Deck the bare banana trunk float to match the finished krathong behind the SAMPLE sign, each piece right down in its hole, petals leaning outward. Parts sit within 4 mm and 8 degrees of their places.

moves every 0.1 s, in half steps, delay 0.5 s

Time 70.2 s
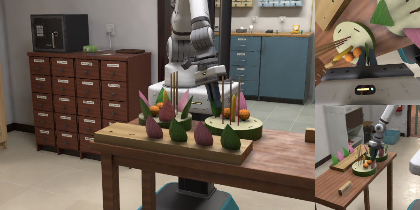C514 R549578567519596478444529578010e532446638

hold
hold
hold
hold
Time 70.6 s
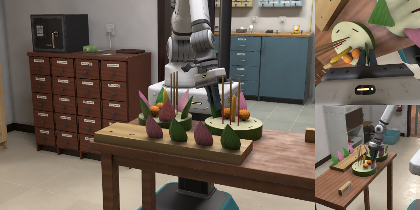C514 R549580567519596478444529578010e532447637

R500500500500500500508
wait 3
R499494502
R494476508
R491456513
R489442518
R486438517
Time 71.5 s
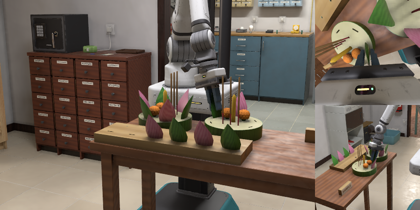C514 R549580567519596478444529578018e532447637

R483440513
R482446501504504499510
R474458474512512497500
R467472451518520497500
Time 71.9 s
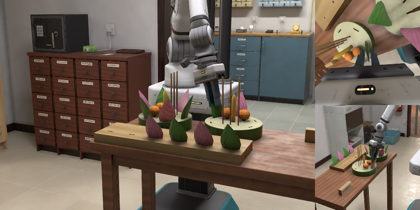C514 R548573569519596477444529577018e530443645

R467484443520526496500
R471488444522528496500
R472490446522530498500
R471494444522530498500
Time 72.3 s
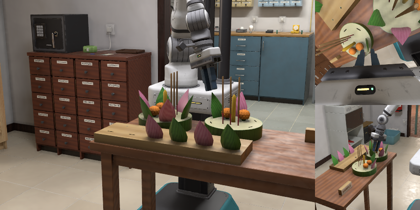C514 R544561571519596479446528579020e528441653

R471498442522530498500
R470500440523530500500
R472504439521530502500
R472504439521530502500
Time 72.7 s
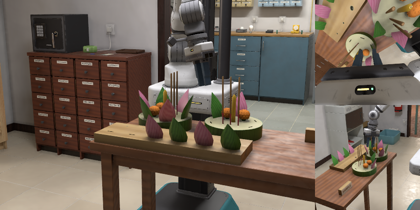C514 R537557559519598490464516592028e526445641

R473504441521530502500
R473504443522530504500
R473504441522528504500
R470504440521528507500
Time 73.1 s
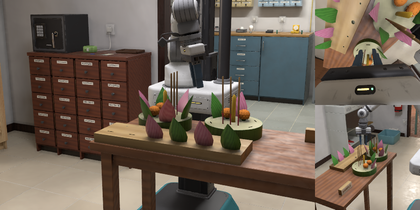C514 R530557547519598503486500599028e524452626

R472508439521530507500
R475508441521530508500
R474512439521528508500
R475514441517524508500
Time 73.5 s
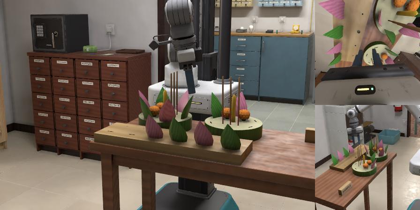C514 R524558535519597515508483598028e521464610

R478516452510514505500
R484512467505506503500
R493506483
hold
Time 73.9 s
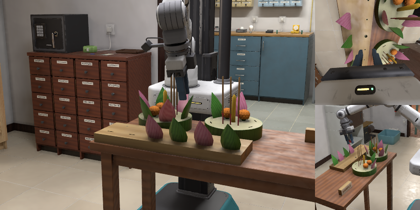C514 R518559522518594527531468590028e518484595

hold
hold
B501500500
B508500500
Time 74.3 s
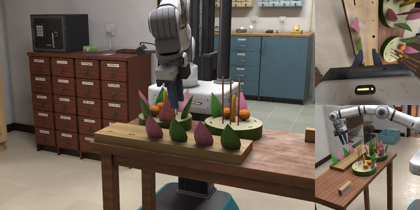C514 R514562513518593532540463584028e516500586

R500500500 B516500500
B519500500
B516500500
hold
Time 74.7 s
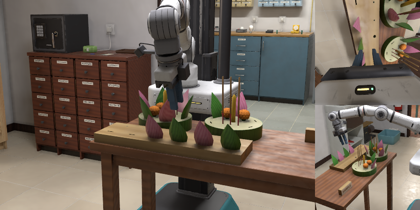C514 R514562513518593532540463584028e516500586

hold
hold
hold
hold
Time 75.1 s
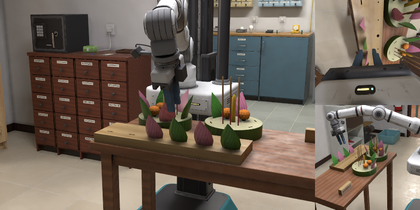C514 R511562507518593532540463584028e513500580

hold
R505518511
R508540521
R510550526
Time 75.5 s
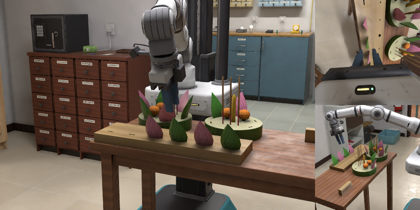C514 R511562506518593532540463584028e513500579

R511554522498500501500
R508556521
R507554519
R507546517
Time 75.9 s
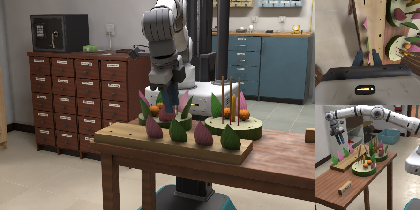C514 R511565507518593532540463584028e513497581

R505534511500500500480
R504518505
hold
hold
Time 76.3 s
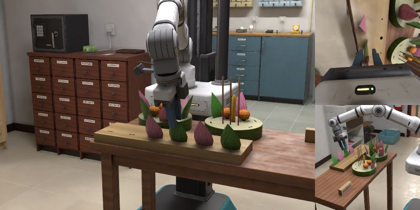C514 R513577512518593532540464584028e514493582

hold
hold
R501496502
R501484502
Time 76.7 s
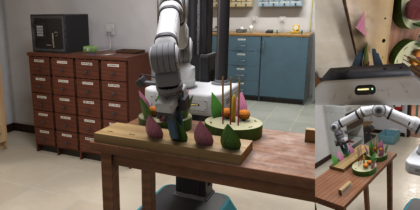C514 R514583514518593532540464584022e515493582

R502468501
R508454500500498500500
R519446494498490499500
R547444489493472498500
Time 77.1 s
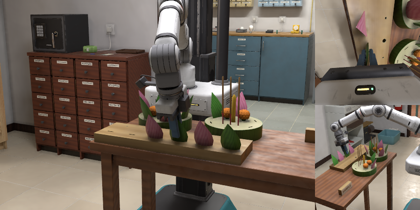C514 R514583514518593531540464584010e515493582

R571446488487452498500
R587454490485440498500
R588466495485434498500
R588476502487432498500
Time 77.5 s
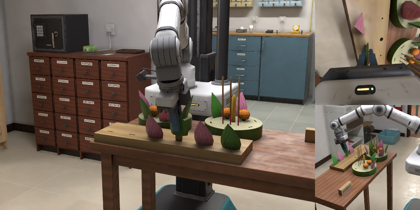C514 R515576514517593531539464585010e516490584

R591480513487432499500
R590480524490434501500
R591484534492434502500
R586490544493432504500
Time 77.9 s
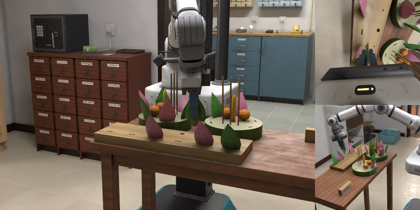C514 R531565511508596527504473596010e527484587

R578494554495432506500
R571498565498432507500
R566504568500432508500
R557506573501432510500
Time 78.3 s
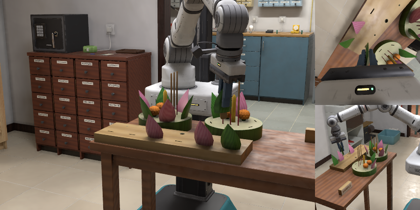C514 R551561513496598520456480588010e539477594

R546506578503432512500
R537512585506434513500
R531520587508438514500
R523530579507454510500
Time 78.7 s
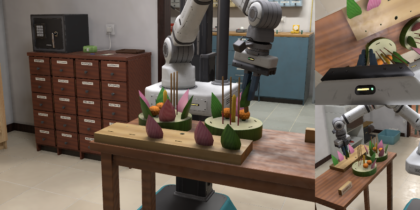C514 R568560525483598511419480555010e549468605

R514534565504474507500
R506536536501488504500
R503532512
R501520502
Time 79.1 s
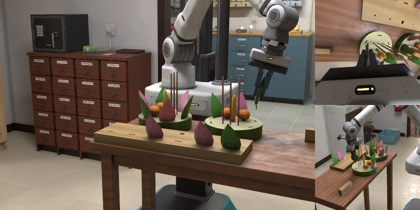C514 R578563542471596502405470509010e555460617

hold
R500500500
hold
hold
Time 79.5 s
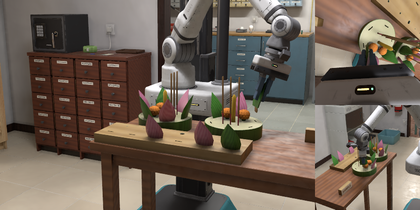C514 R581570554466594498407466490010e558459620

hold
R500502500
R498504501
R498508501
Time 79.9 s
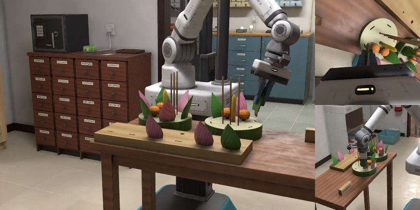C514 R581572554466594498407466490010e558460619

R498508501
R500508500
R500508500
R500508500
R500508500
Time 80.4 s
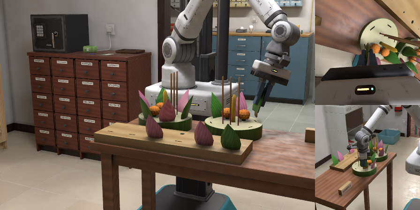C514 R581573554466594498406466490010e558460619

R501508502
R501510502
R500510500
R500510500
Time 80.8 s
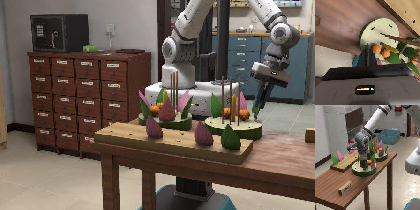C514 R581575554466594499407466490010e558461618

R498510501
R500512500
R500512500
R500510500
